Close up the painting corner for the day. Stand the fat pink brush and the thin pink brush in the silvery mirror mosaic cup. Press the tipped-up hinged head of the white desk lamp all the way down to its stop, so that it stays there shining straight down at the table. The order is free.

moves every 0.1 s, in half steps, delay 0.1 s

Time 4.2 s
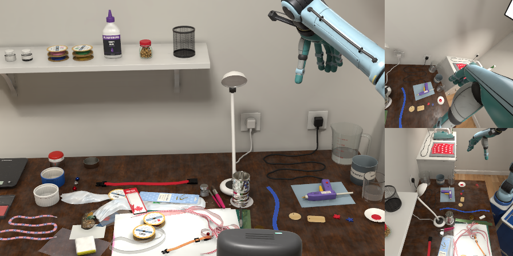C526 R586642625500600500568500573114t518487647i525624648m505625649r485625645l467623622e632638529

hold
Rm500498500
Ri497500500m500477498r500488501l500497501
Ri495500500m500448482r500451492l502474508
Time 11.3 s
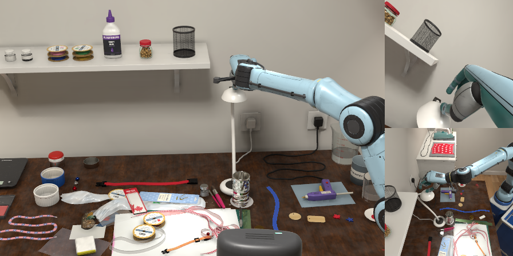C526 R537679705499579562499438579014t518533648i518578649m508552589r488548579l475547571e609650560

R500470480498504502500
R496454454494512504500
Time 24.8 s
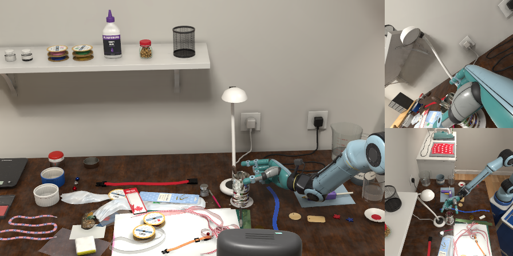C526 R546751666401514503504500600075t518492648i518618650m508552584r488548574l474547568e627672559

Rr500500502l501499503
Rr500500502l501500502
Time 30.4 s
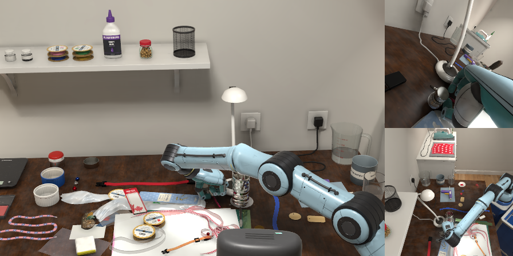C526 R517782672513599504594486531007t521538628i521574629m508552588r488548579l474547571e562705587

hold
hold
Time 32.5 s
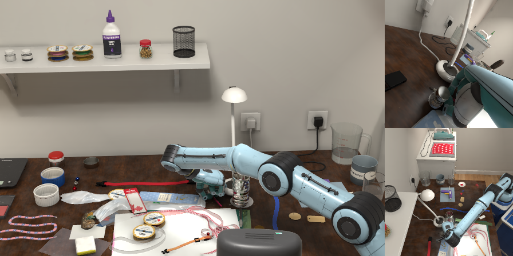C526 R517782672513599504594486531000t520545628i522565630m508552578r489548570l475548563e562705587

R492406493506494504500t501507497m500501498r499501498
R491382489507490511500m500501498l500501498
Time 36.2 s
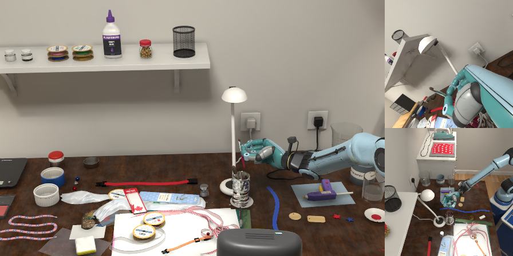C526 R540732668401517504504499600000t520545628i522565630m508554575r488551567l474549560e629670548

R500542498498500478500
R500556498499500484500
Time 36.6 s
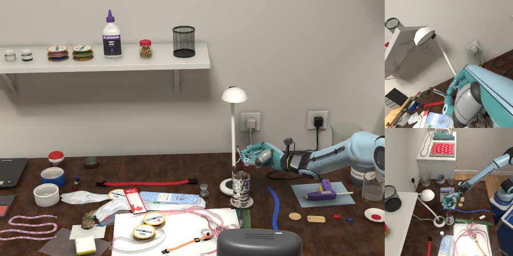C526 R540739667404528504504500600000t520545628i522565630m508554575r488551567l474549560e629669549

R500554500
R500542500
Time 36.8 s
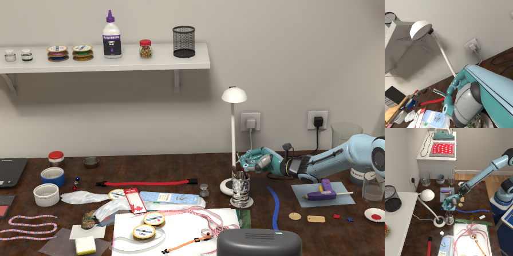C526 R540744667404529503504500600000t520545628i522565630m508554575r488551567l474549560e628671551

R500530500
R500518498
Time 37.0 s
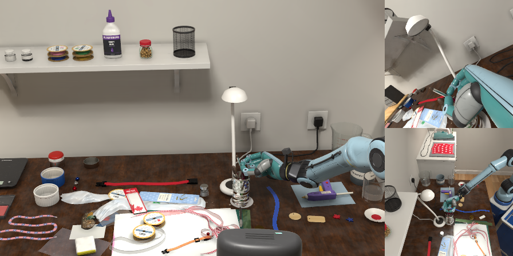C526 R540748667404529504504500600000t520545628i522565630m508554575r488551567l474549560e627672553

hold
hold
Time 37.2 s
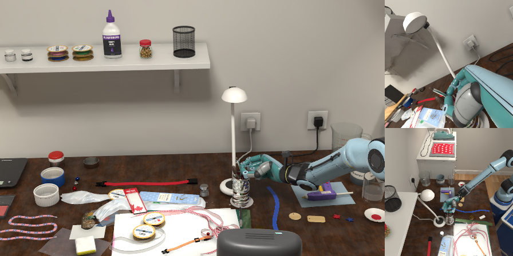C526 R540750667404529503504500600000t520545628i522565630m508554575r488551567l474549560e627673553

R500500500
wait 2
R500500500t501503498i501497498
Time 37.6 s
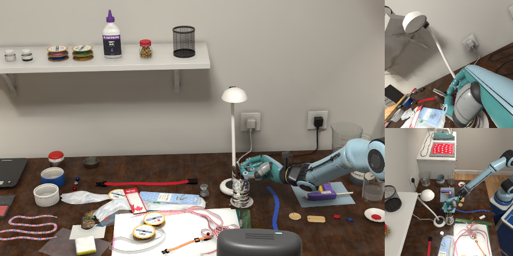C526 R540751667404529504504500600000t520545628i522565630m508554575r488551567l474549560e627673553

R500502500t500499500i500499500
Ri500501500
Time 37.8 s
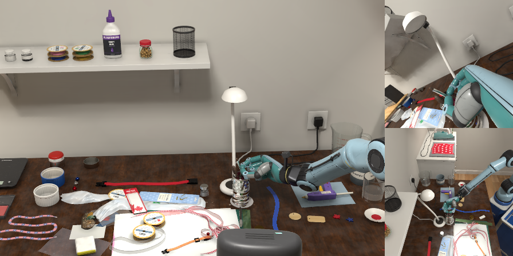C526 R540751667404529504504500600000t521545628i522565630m508554575r488551567l474549560e627673553

R502500500t500499500
R510492499t500499500i500502500
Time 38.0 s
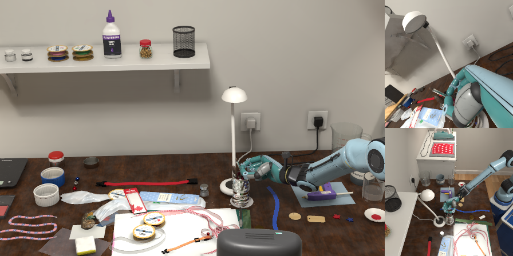C526 R540751667404529504504500600000t520544628i522565630m508554575r488551567l474549560e627673554

R520482500t500496500i499506500m500499506r500499502l500500503
R536466499t500493500i499509500m500499507r500498508l500498504
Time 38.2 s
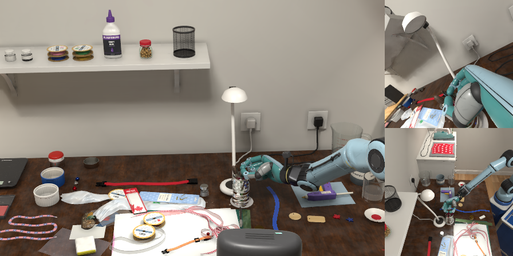C526 R541750667404529504504500600000t520544628i522566630m508554575r488551567l474549561e627673553

R550452498t500489502i498511500m500500507l501498507
R566440497t500489500i499511499m500500507r500499503l500499504
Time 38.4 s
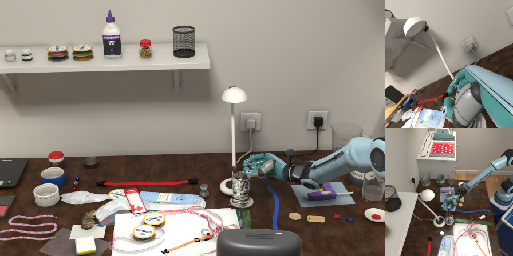C526 R544747667404529504504500600005t520539628i521572630m508552581r488549572l474548564e628672552

R575432496t499489499i498510499m500499506r500500502l500500504
R581426496t499489501i499510500r500500502l500500502
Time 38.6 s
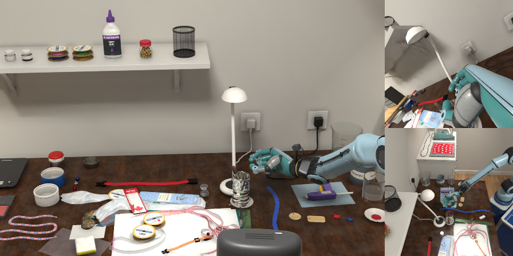C526 R550742667404529504504500600016t520532629i521579630m508553585r488549574l474547567e630669549

R581424496t497489506i498510504
R576428498t497489512i498510509m500500501r500500502l501500502
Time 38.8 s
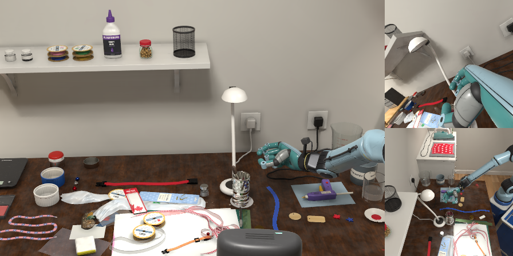C526 R557736667404529504504500600026t519525629i520585630m508552587r488549576l474547569e633665546

R568434497t498489515i499508513r500500502
R554446496t500491513i500508515
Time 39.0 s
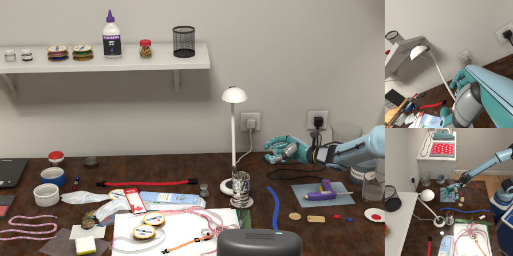C526 R563730666404529504504500600036t517518637i518593636m508552588r488549577l474547570e635662543

R542460497t503491508i500511511r500499502l500499501
R524476500t502489504i500509505r500499501
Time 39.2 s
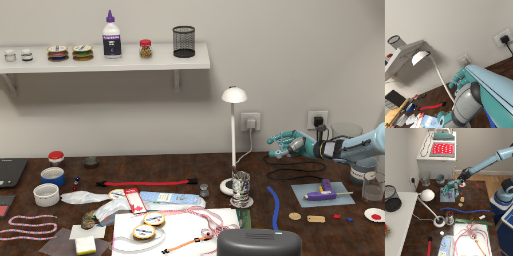C526 R568725666404529504504500600046t517511646i518598647m508552588r488549578l475547570e637660540

Rt502489501i500512501
R504496500t500488500i500512500
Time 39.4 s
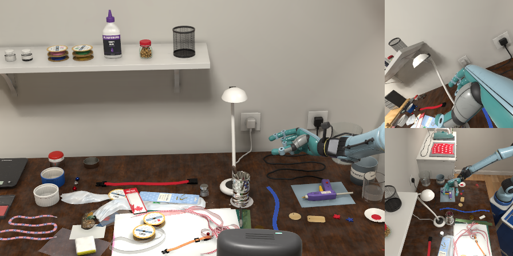C526 R570723666404529504504500600056t519505648i518605649m508552588r488548579l474546571e637659539

Rt499489500i500513500
Rt498488499i500511499
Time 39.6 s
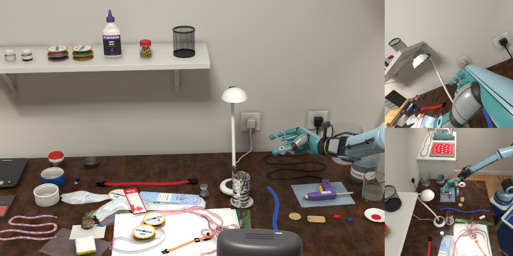C526 R570723666404529504504500600068t519498648i518614649m508552588r488548579l474546571e637658539

R500500500i500507498
Rt500496499
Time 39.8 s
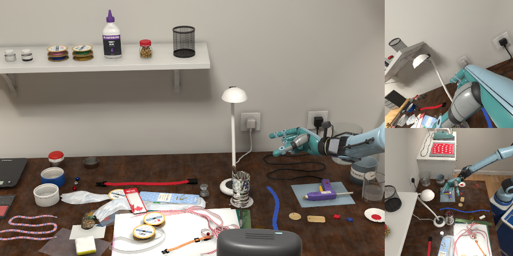C526 R570723666404529504504500600079t518490648i518622649m508552588r488548579l474546571e637658539

hold
hold
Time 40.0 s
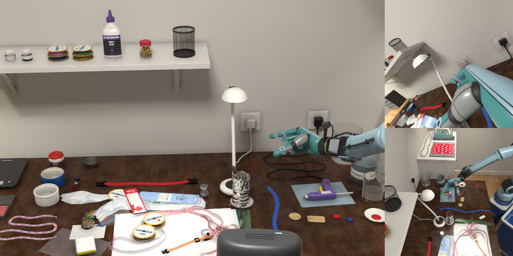C526 R570723666404529504504500600080t518488647i518619649m508552588r488548579l474546571e637658539

hold
hold
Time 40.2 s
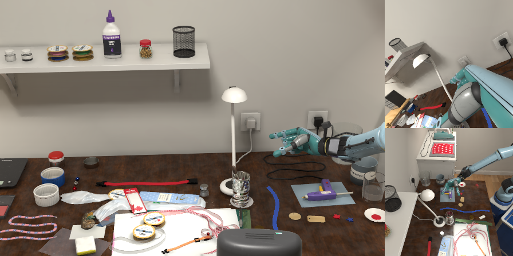C526 R570723666404529504504500600080t518488647i518619649m508552588r488548579l474546571e637658539

hold
hold
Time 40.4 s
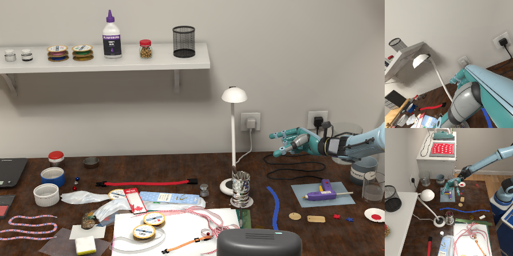C526 R570723666404529504504500600080t518487647i518619649m508552588r488548579l474546571e637658539

hold
hold
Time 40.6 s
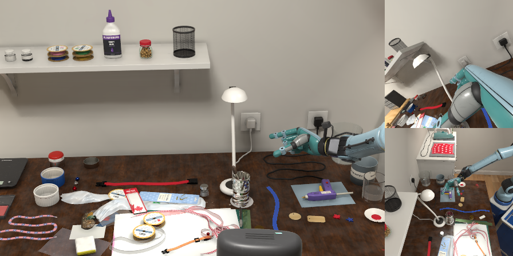C526 R570723666404529504504500600080t518487647i518619649m508552588r488548579l474546571e637658539

done
